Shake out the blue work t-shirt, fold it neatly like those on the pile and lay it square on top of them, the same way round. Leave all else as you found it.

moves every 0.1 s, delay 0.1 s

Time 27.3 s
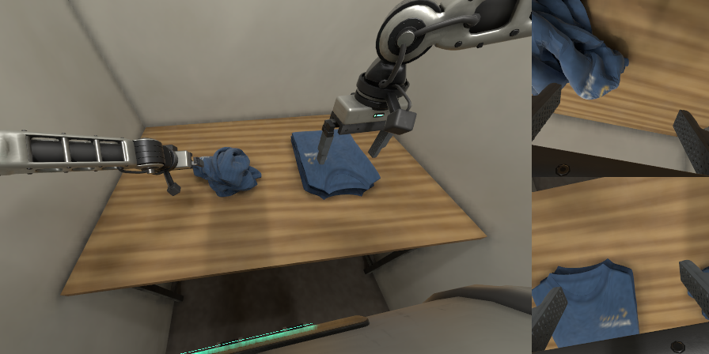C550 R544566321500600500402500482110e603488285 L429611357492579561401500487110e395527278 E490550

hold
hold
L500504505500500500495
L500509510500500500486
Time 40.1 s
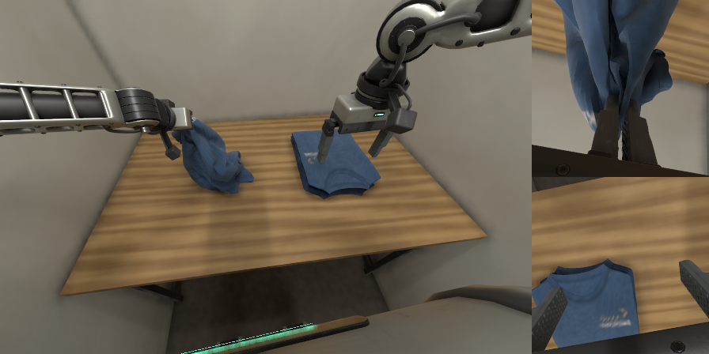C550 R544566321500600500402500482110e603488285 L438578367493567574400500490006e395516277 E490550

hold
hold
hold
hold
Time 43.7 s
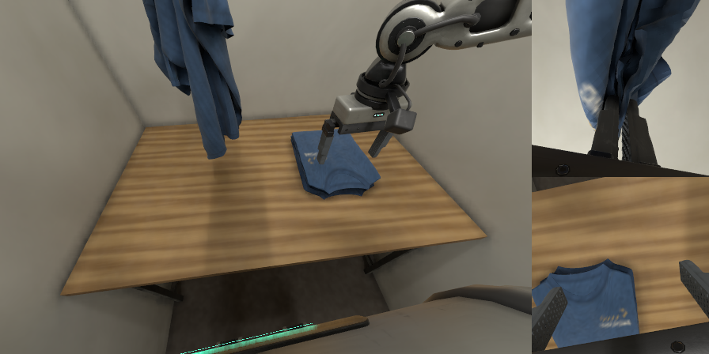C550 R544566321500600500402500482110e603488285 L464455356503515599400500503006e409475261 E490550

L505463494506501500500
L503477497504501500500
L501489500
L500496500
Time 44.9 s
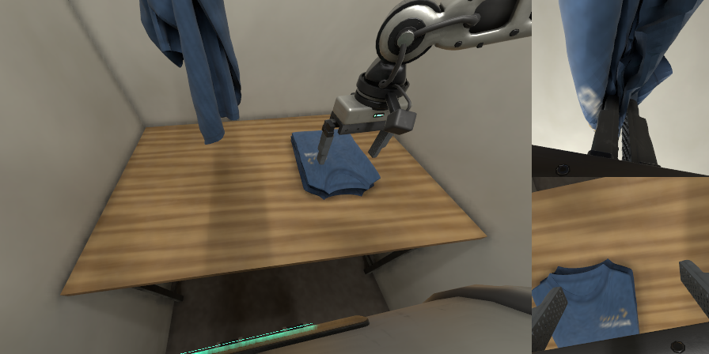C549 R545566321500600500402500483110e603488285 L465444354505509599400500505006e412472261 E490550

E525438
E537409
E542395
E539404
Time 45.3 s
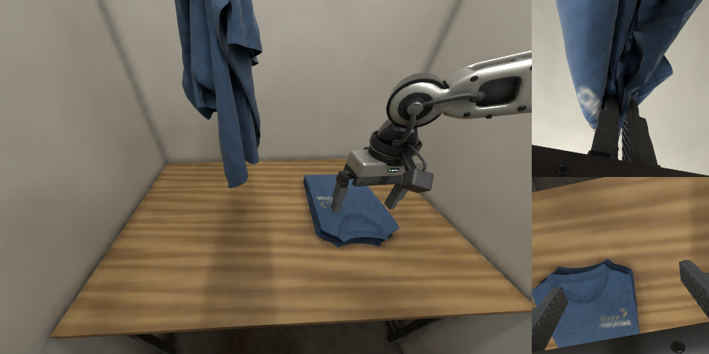C531 R556573311500600500400500495110e609495268 L481451354517509598401500517006e416479268 E497532

E528432
hold
hold
hold
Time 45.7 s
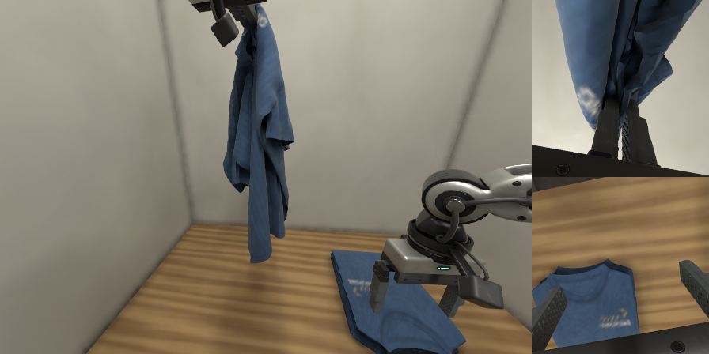C518 R563579304500600500400500505110e612501256 L493457354526509596404500526006e421485274 E503518

hold
hold
hold
hold
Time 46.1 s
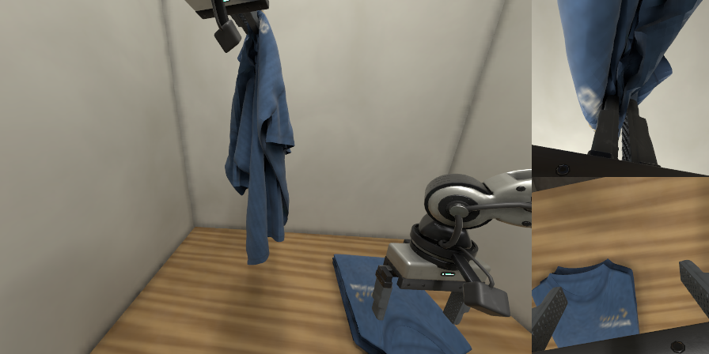C518 R564579304500600500400500505110e612501256 L494457354526509596404500527006e421485274 E503518

hold
hold
hold
hold
hold
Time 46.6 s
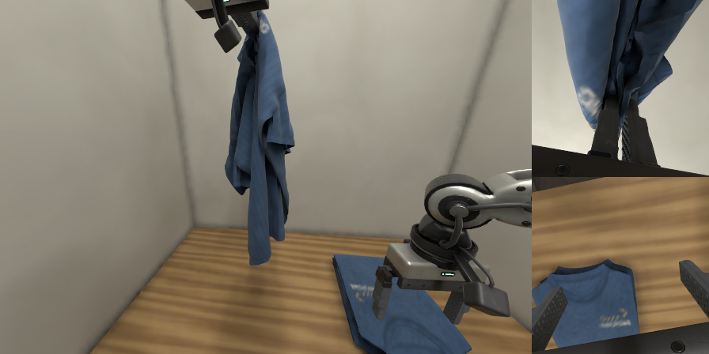C518 R564579304500600500400500505110e612501256 L494457354526509596404500527006e421485274 E503518

hold
hold
hold
hold
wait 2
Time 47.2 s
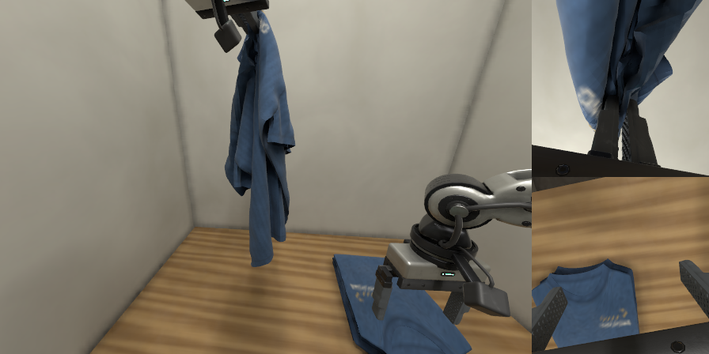C518 R564579304500600500400500505110e612501256 L494457354526509596404500527006e421485274 E503518

hold
hold
hold
hold
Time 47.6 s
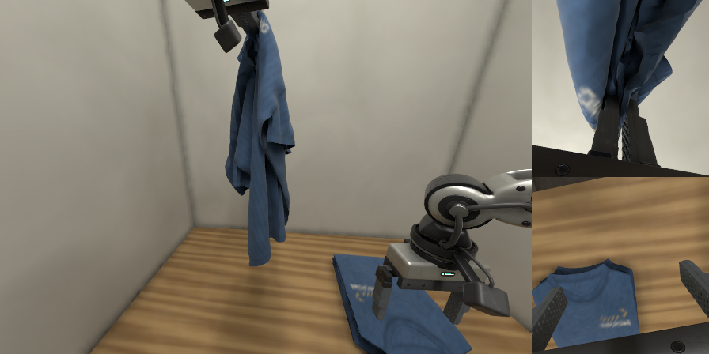C518 R564579304500600500400500505110e612501256 L494457354526509596404500527006e421485274 E503518

hold
L501506499496500499500
L501513498492500499500
L503520497488500500500
L503525496484500500500
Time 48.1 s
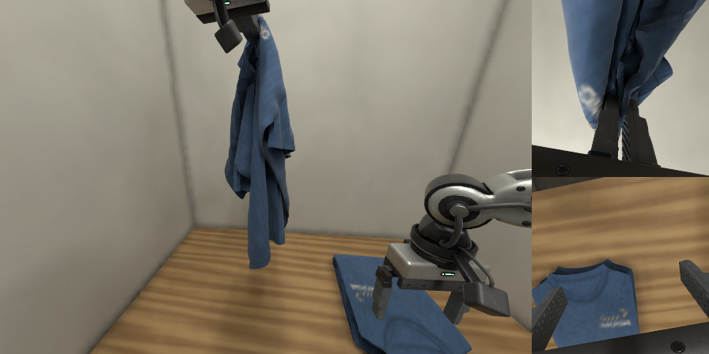C518 R564579304500600500400500505110e612501256 L494462353526519595404503526006e421485275 E503518

L504526496482500500500
L504525496481500500500
L503524496481500500500
L502522495482499499500
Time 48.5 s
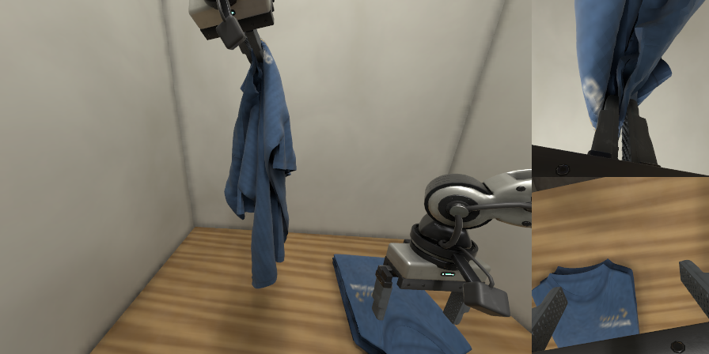C518 R564579304500600500400500505110e612501256 L495473352526544586403510524006e425485277 E503518

L502518495484498498500
L501515496485495496500
L501513497487492494500
L501511498489489492500
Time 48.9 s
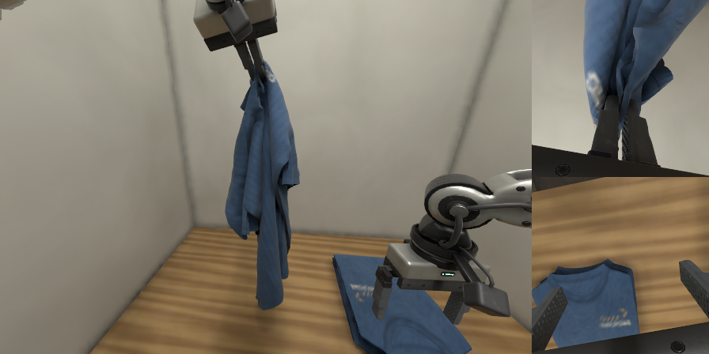C518 R564579304500600500400500505110e612501256 L496480350523560576403520514006e430485278 E503518

L502510497490488491500
L501510497490487491500
L501510497490487491500
L501509497490487491500
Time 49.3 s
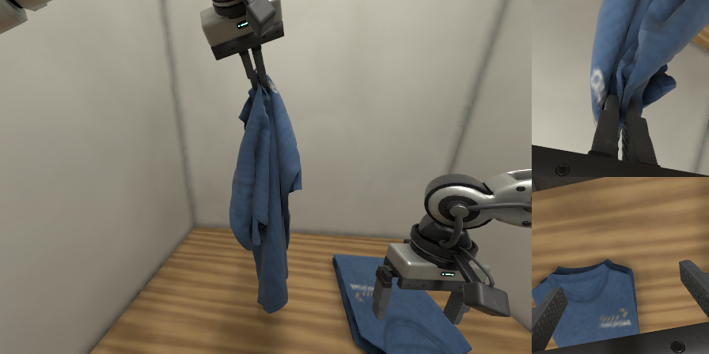C518 R564579304500600500400500505110e612501256 L497484349518569570406533492006e434485279 E503518

L501508497490488491500
L500508497490488491500
L500508497490488491500
L501507497490487491500
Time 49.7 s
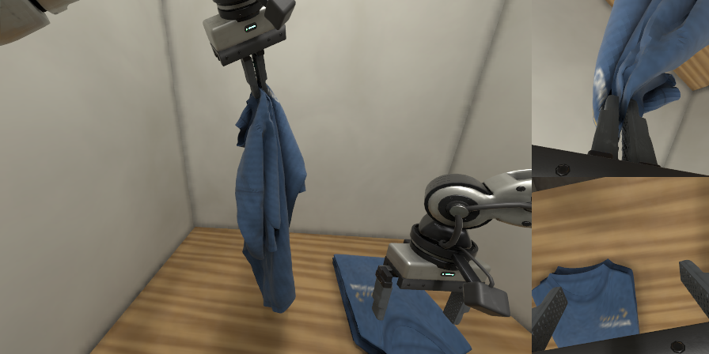C518 R564579304500600500400500505110e612501256 L497487348516575564413541473006e436485280 E503518

L501506497490487491500
L501506497490488491500
L501506497490488491500
L502506497490487491500
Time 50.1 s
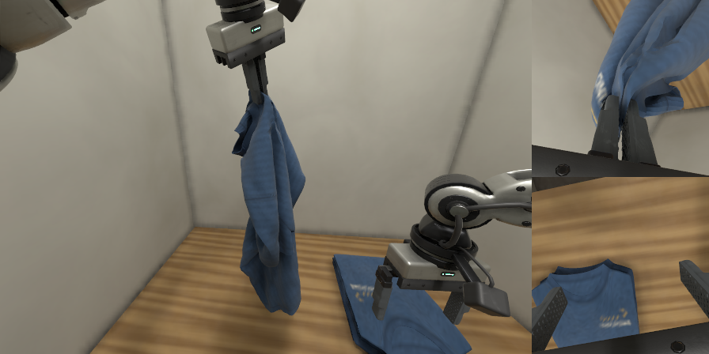C518 R564579304500600500400500505110e612501256 L497491346516583554427547449006e441486281 E503518

L503505497491487491500
L502505497492487491500
L501504497494486491500
L500504498495484492500
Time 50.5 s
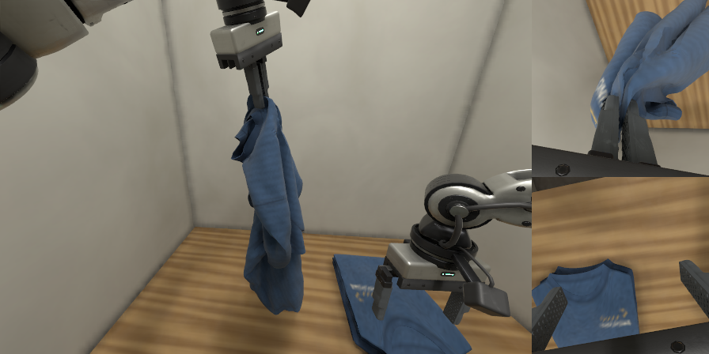C518 R564579304500600500400500505110e612501256 L498493345517587547446548431006e443486282 E503518

L500504498496483492500
L501504498496484492500
L501504499496484492500e500497497
L501504499496484492500
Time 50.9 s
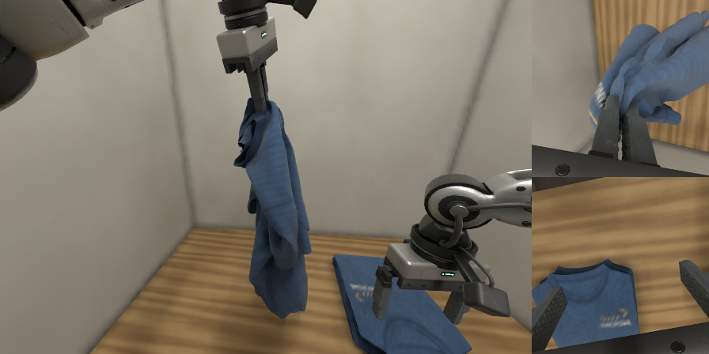C518 R564579304500600500400500505110e612501256 L498495345516588545470548418006e443486282 E503518

L501503498497484492500
L501503498497484493500
L500503499496483493500
L500504499496483492500
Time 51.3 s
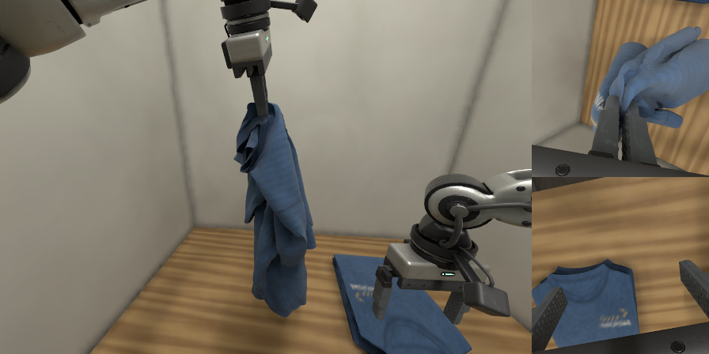C518 R564579304500600500400500505110e612501256 L499496344514588545495546411006e443485281 E503518

L501504499496484492500
L501503499496484492500
L501502498497484492500
L501502498497484492500
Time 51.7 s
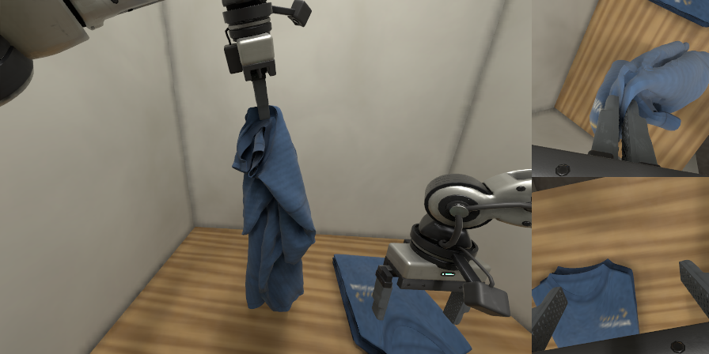C518 R564579304500600500400500505110e612501256 L499498344514589543519540410006e443486281 E503518

L500502498496484492500
L500503499496484493500
L501503499496484493500
L502502498496484492500
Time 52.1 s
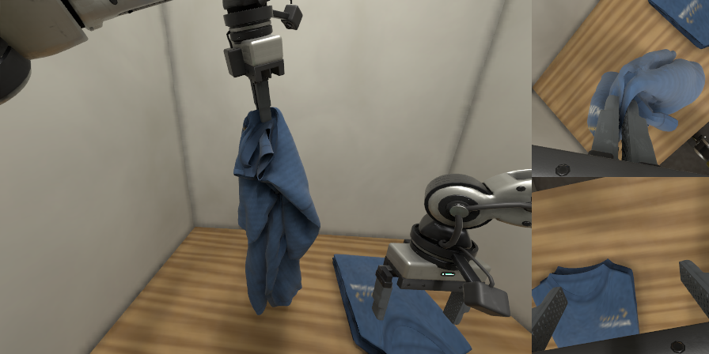C518 R564579303500600500400500505110e612501256 L500499343514590542546531417006e443485281 E503518

L501501498497483492500
L501501499497483492500
L501500499496484492500
L501501499496485493500
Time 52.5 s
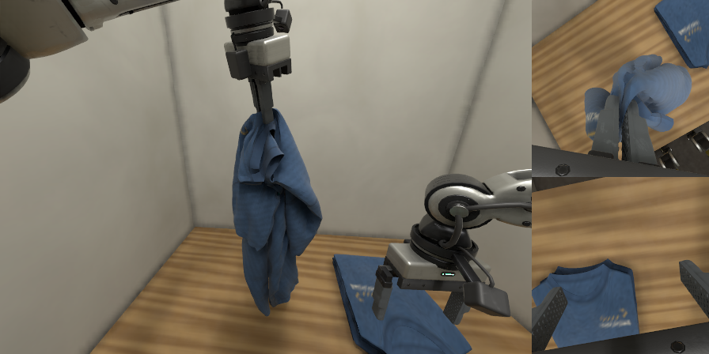C518 R564579304500600500400500505110e612501256 L500500342515590540568520430005e443485281 E503518

L501501499497488495500
L501500499499492497500
L500499500500496498500
hold
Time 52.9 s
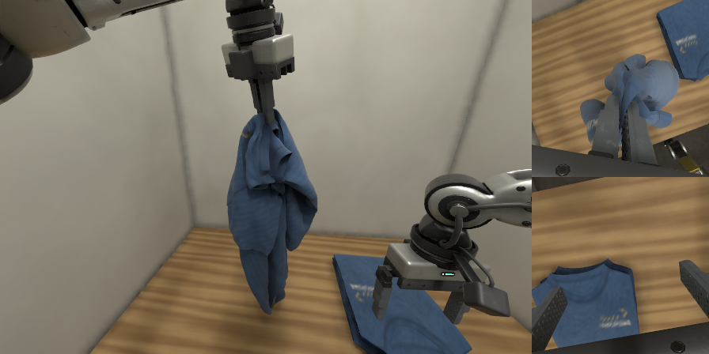C518 R564579304500600500400500505110e612501256 L500500342514591540577515438005e443485281 E503518

hold
hold
hold
hold
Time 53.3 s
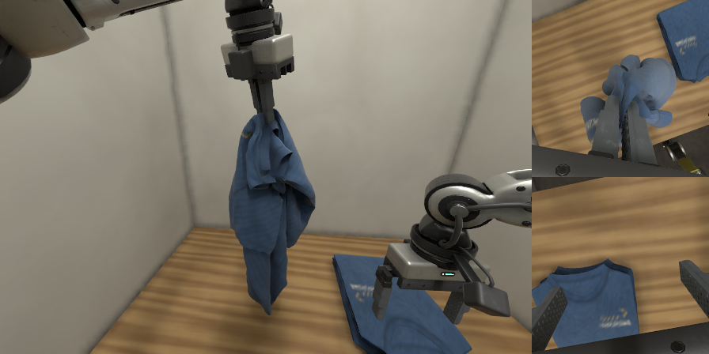C518 R564579304500600500400500505110e612501256 L500500342515591540577514438005e443485281 E503518

hold
hold
hold
hold
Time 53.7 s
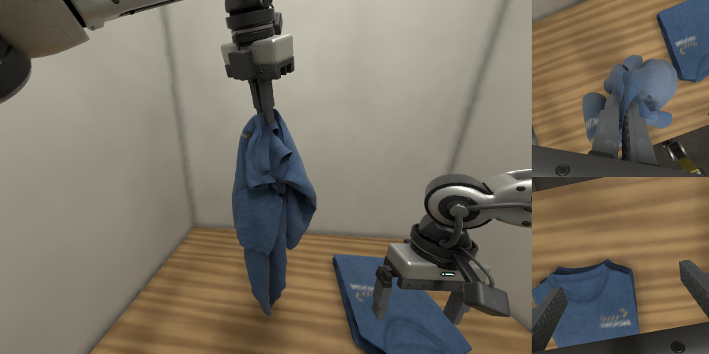C518 R564579304500600500400500505110e612501256 L500500342515591540577514438005e443485281 E503518

hold
hold
hold
hold
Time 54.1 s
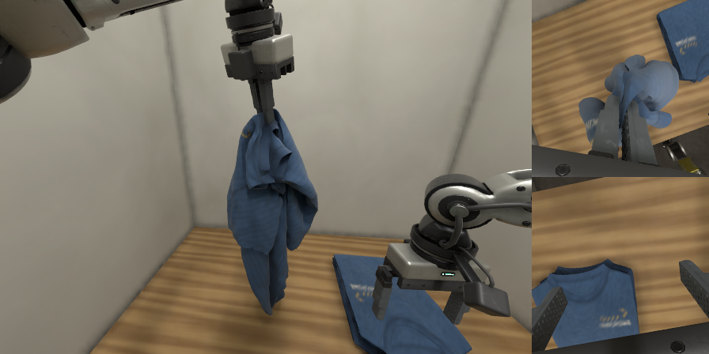C518 R564579304500600500400500505110e612501256 L500500342515591540577514438005e443485281 E503518

hold
hold
hold
hold
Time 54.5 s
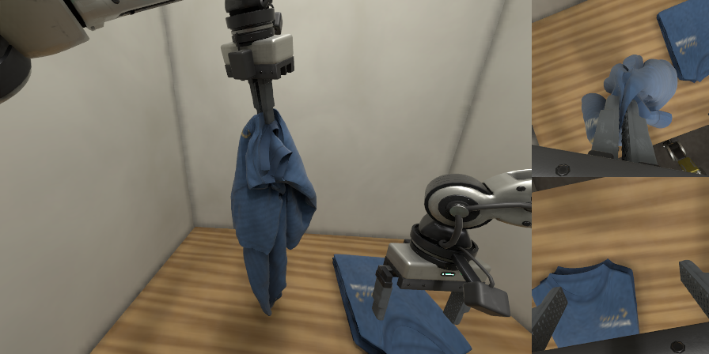C518 R564579304500600500400500505110e612501256 L500500342515591540577514438005e443485281 E503518

hold
hold
hold
hold
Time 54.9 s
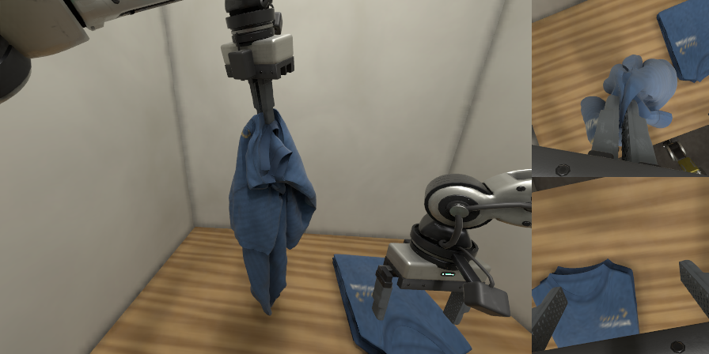C518 R564579304500600500400500505110e612501256 L500500342515591540577514438005e443485281 E503518

hold
hold
hold
hold
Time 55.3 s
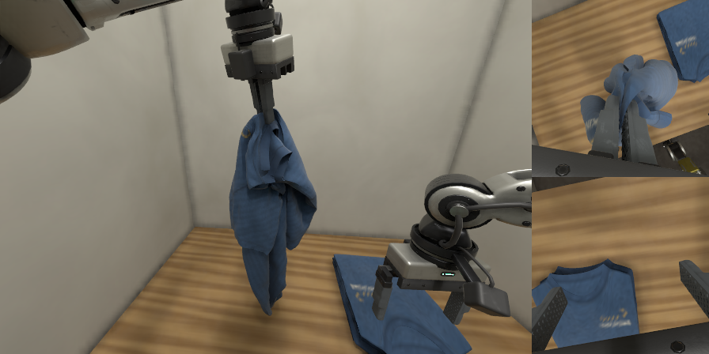C518 R564579304500600500400500505110e612501256 L500500342515591540577515438005e443485281 E503518

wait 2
L496500502
L492500504
L486500507
L483499509
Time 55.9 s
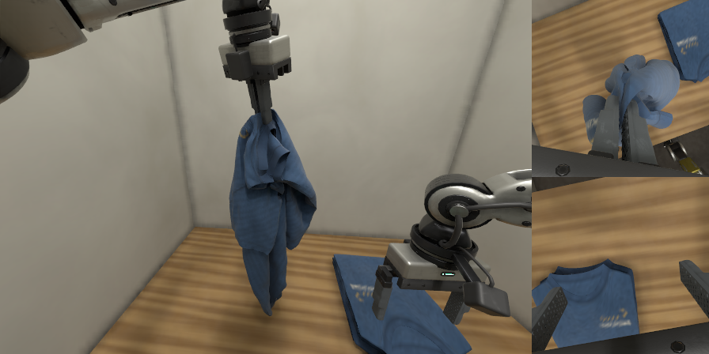C518 R564579304500600500400500505110e612501256 L498500343515591540577515438005e441486281 E503518

L481499510
L481499510
L482499510
L483499509
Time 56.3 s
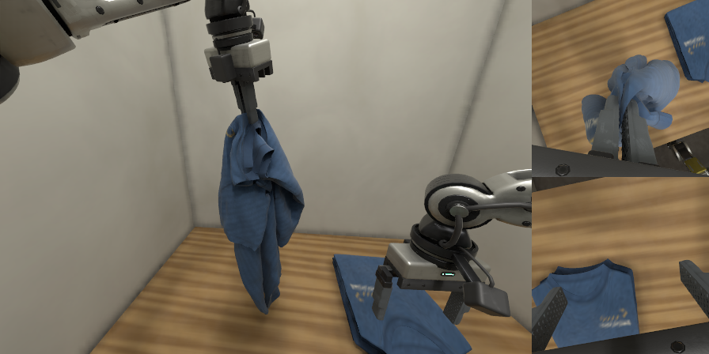C518 R564579304500600500400500505110e612501256 L491500347515591540577514438005e438487282 E503518

L487499506
L492500504
L497500502
hold
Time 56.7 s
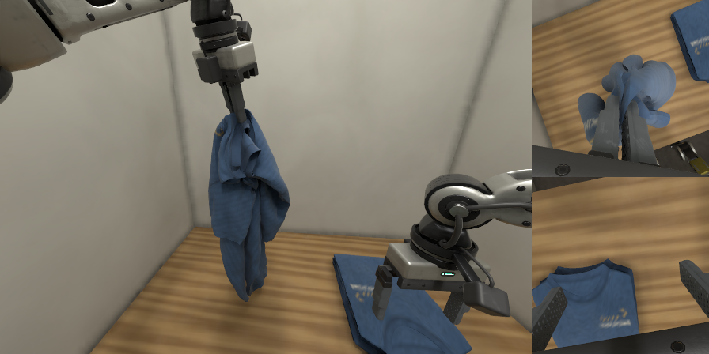C518 R564579304500600500400500505110e613501256 L485500350515591540577514438005e436487282 E503518

hold
hold
hold
hold
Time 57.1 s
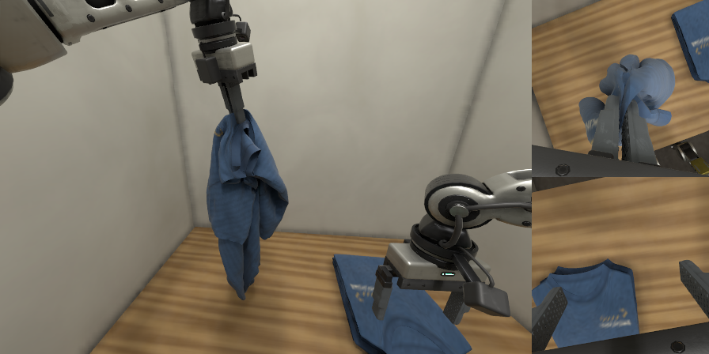C518 R564579304500600500400500505110e612501256 L485500350515591540577514438005e436488283 E503518

hold
hold
R500500500500501500500
R500499499500503502500
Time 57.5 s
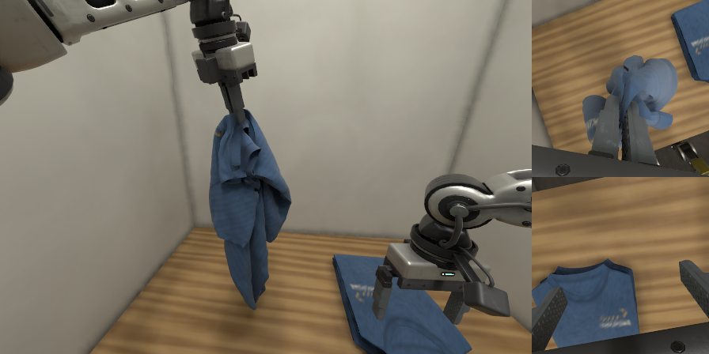C518 R564579304500600500400500505110e612501256 L485500350515591540577514438005e436488282 E503518

R500498499500507504500e503500494
R499497499501511506500
R498496499501515508500e506499487
R497495499501519511500e507500484
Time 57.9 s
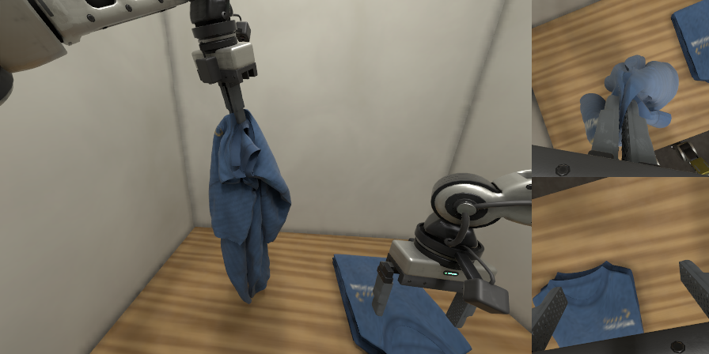C518 R563579303495600501401495514110e614502253 L485500350515591540577514438005e436488282 E503518

R496493500501523514500e509501480
R495490500500526517500e511504477
R494488502499528519500e511506476
R492486504498531522500e512509475
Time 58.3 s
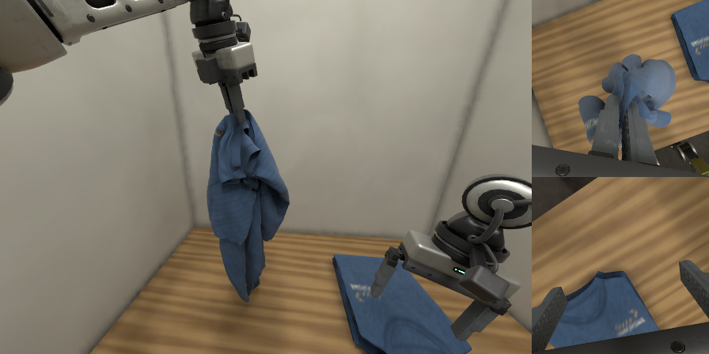C518 R561575303473596507417473549110e619503243 L485500350515591540577514438005e436488283 E503518

R490482506497534526500e513512473
R489478509496535529500e513516473
R489475511494535532500e512520475
R489472513492535535500e512523476
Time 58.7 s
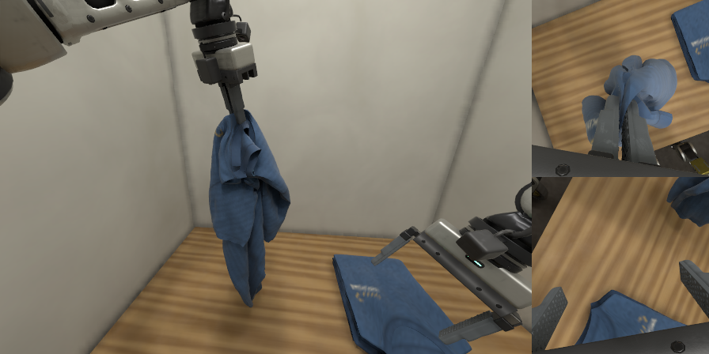C518 R557567306445580523467453582110e624509231 L485500350515591540577514438005e436488283 E503518

R490469515489534539500e511526479
R492467517487533542500e510530483
R494465518484530544500e510533487
R495465518482527546500e508534492
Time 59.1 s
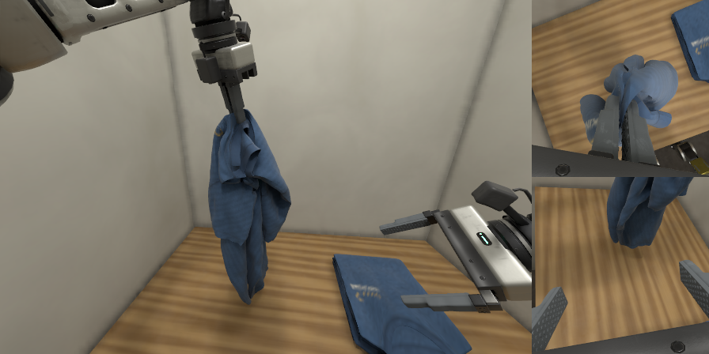C518 R554555312426552543528465590110e628518225 L485500350515591540577514438005e436488283 E503518

R496467518480523547500e506534498
R496470517477519547500e505536503
R496473517475516547500e504533508
R494477517474512547500e501532513
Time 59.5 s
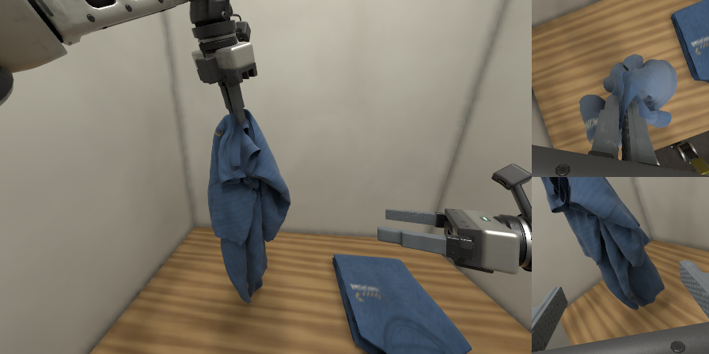C518 R551539320422511562562534571110e631536224 L485500350515591540577514438005e436488283 E503518

R492483516473508545500e500529518
R488488515473505542500e499524522
R484492513472502538500
R481497511472500535500
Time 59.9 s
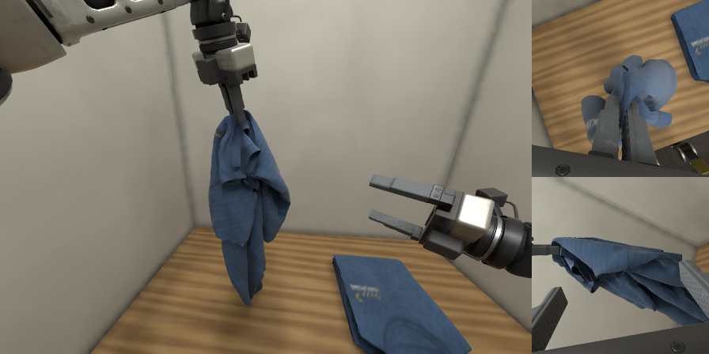C518 R547533327430490571527588539110e630546233 L485500350515591540577515438005e436488283 E503518

R478500509472499531500e495512526
R475504507473498527500e494506527
R474505504474497523500e494503525
R475509502475497520500e493503523
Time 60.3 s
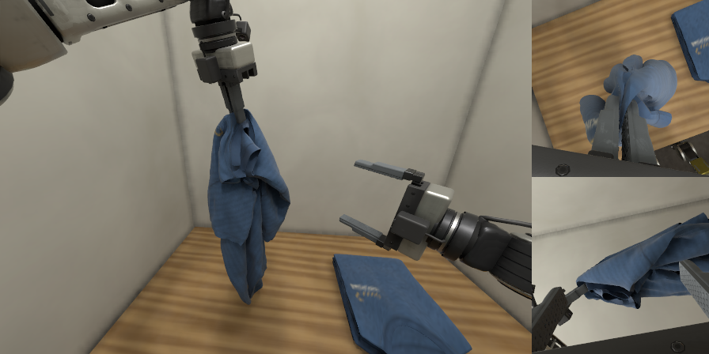C518 R537533331433490574484599499110e627550244 L485500350515591540577515438005e436487282 E503518

R476510500477497516500e494499521
R477510498480497513500e493496520
R479510497482498510500e495495517
R483509497485499507500
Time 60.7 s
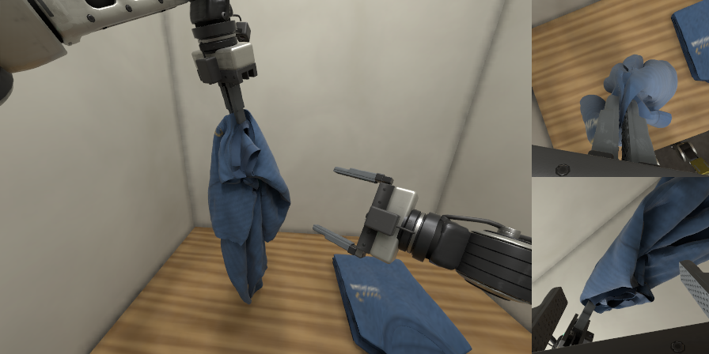C518 R528537331432498573465589470110e625550251 L485500350515591540577514438005e436488282 E503518

R486508497488499505500
R490506497491499504500
R493504498494499502500e497495506
R496502499497500501500e500493503
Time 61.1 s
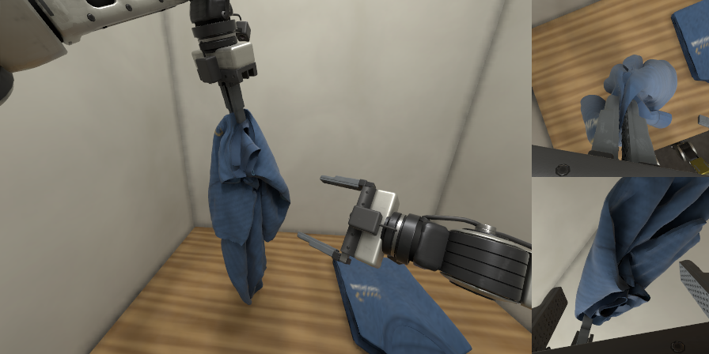C518 R522541329430506572458577453110e623548257 L485500350515591540577515438005e436487282 E503518

Re499497502
hold
hold
hold
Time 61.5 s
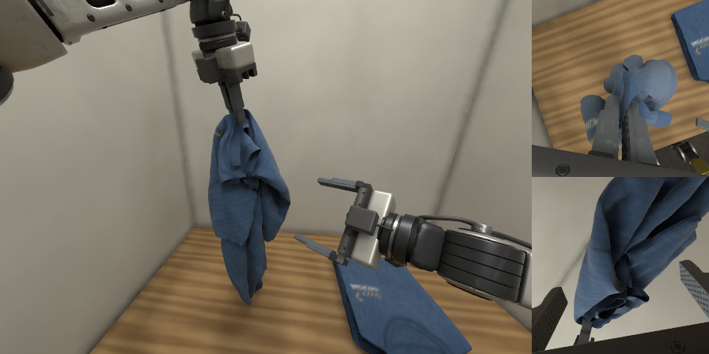C518 R521541329430507572458577452110e623548257 L485500350515591540577514438005e436488283 E503518

hold
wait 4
R497500504500500500492
R492499510501501501476
R486498516502502502500
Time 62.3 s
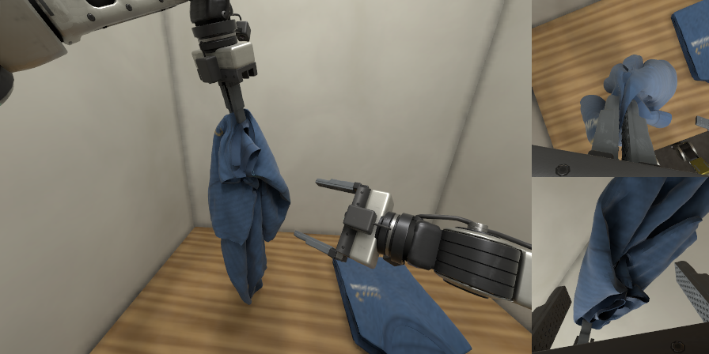C518 R520541330430506572458577452088e623548258 L485500350515591540577515438005e436488283 E503518

R483497520502502502485
R482497522503503502500
R482498522503503502493
R482499522502502501500
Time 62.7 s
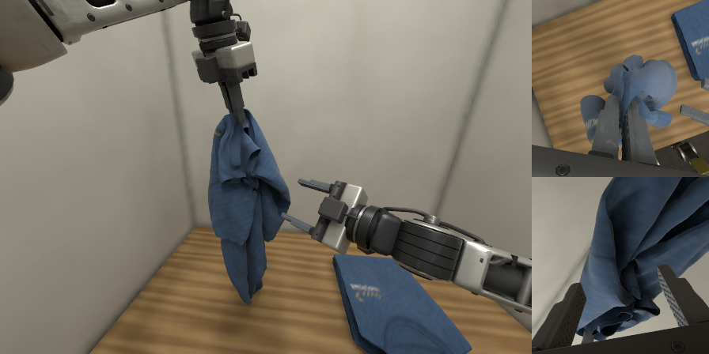C518 R513540339433502574454577456064e616553268 L485500350515591540577515438005e436487282 E503518

R482499522
R482500522501501500500
R482500520500501500496
R487501515
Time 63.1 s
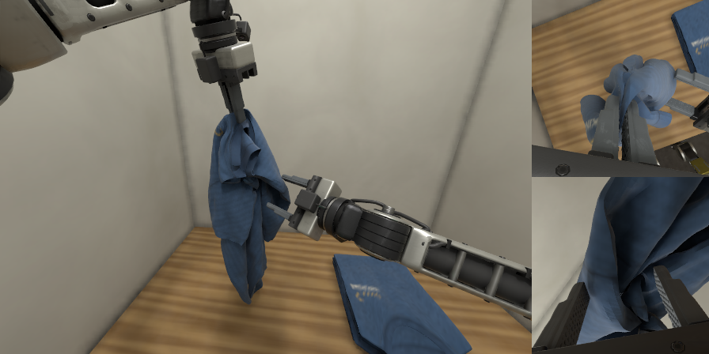C518 R504540349434500575452577458060e604556279 L485500350515591540577515438005e436487282 E503518

R492500509500500500500
R497500504
hold
hold
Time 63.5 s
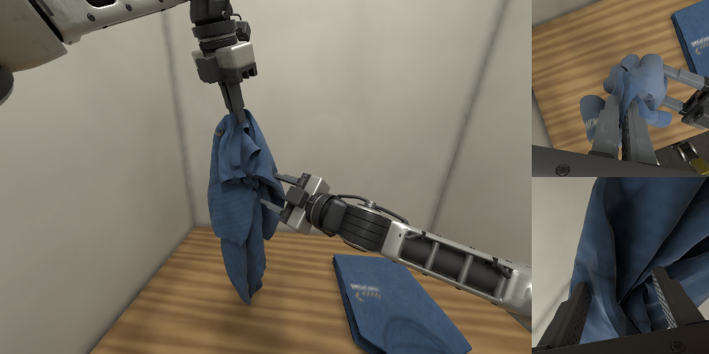C518 R502540352434500575452577458060e602556281 L485500350515591540577515438005e436488282 E503518

hold
hold
hold
hold
hold
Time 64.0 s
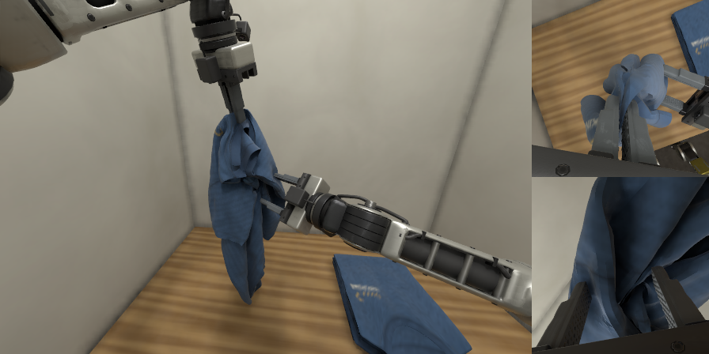C518 R502540352434500575452577458060e602556281 L485500350515591540577514438005e436487282 E503518

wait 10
R501499501500500500485
R501497502500500500470
R501497503
R501497502500500500484
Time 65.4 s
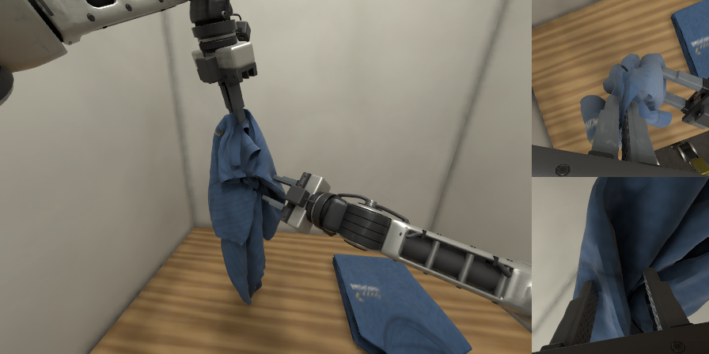C518 R502539352434500575452577458030e602555281 L485500350515591540577515438005e436488282 E503518

R501497502
R502496502500500500493
R501497502500500500493
R501497501500500500495
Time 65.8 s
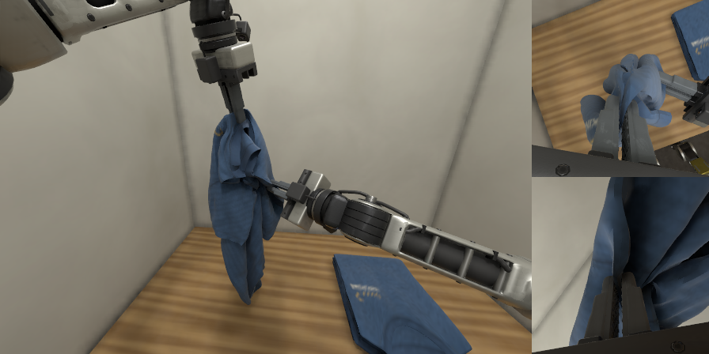C518 R503537353434500575452577458005e602554281 L485500350515591540577515438005e436488282 E503518

hold
hold
R500500500
hold
hold
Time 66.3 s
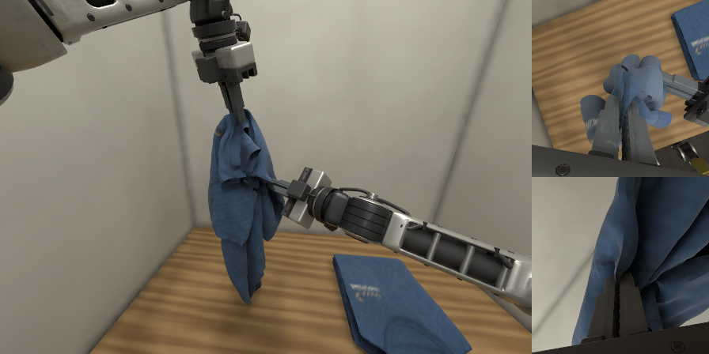C518 R503537353434500575452577458002e603554281 L485500350515591540577515438005e436487282 E503518

hold
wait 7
R505497499500501498500
R511493498500503495500
R517488497500505491500
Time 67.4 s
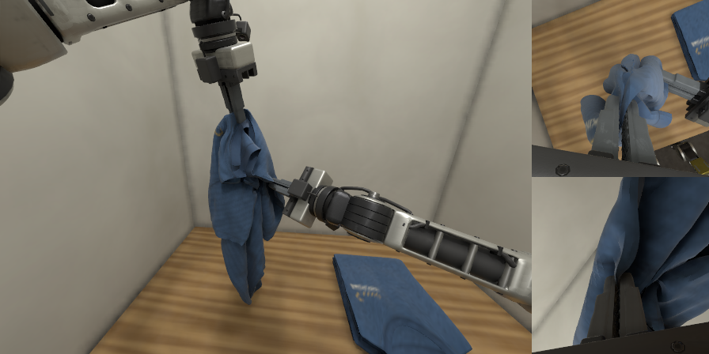C518 R505536353436502577454579459002e604551281 L485500350515591540577514438005e436487282 E503518

R521484496500507488500
R521482496500508487500
R519481497500508487500
R516481499500507487500
